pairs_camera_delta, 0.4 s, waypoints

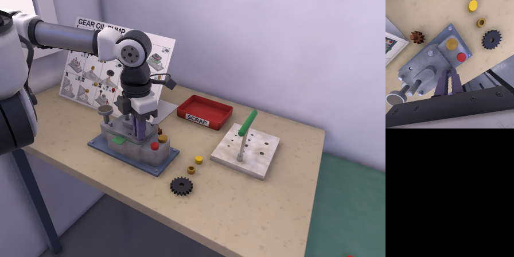R -140 12 685, -7 81 58, 61 50 -62, 9. Base. Camera 517, 7 -81 -58

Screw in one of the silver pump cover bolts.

position x=-1 y=+0 z=+0 rotation rx=-3.6 ry=+41.4 rz=+30.0 grip=-1 | base forward=+0 left=+0 turn_left=+0.0
